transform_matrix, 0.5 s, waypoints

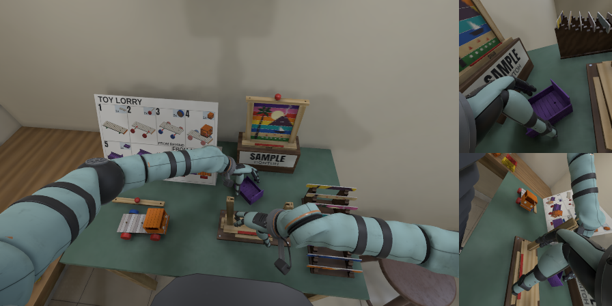R 291 -32 102, 0 0 -100, 50 87 0, 81, tips 13 -10 103, 18 89 104, 3 90 105. L 476 -16 33, -25 -23 -94, -68 73 0, 78, tips 12 6 105, 17 -85 106, 3 -84 105. Base. Head 6 49. Camera 86 7 685, 63 7 -77, 10 -100 0
right matrix: -0.867 0.499 0.000 0.291 0.499 0.867 0.004 -0.032 0.002 0.004 -1.000 0.102; gripper: 0.081; thumb: 0.013 -0.010 0.103; index: 0.018 0.089 0.104; middle: 0.003 0.090 0.105
left matrix: -0.691 -0.678 -0.251 0.476 -0.638 0.735 -0.230 -0.016 0.340 0.002 -0.940 0.033; gripper: 0.078; thumb: 0.012 0.006 0.105; index: 0.017 -0.085 0.106; middle: 0.003 -0.084 0.105
base: 0.000 0.000 0.000
head: 0.099 0.849

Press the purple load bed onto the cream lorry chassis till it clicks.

right matrix: -0.867 0.499 0.002 0.291 0.499 0.867 0.003 -0.032 0.000 0.003 -1.000 0.102; middle: 0.003 0.089 0.105
left matrix: -0.691 -0.679 -0.248 0.475 -0.639 0.734 -0.228 -0.017 0.337 0.001 -0.941 0.017; thumb: 0.013 0.006 0.104
head: 0.101 0.849
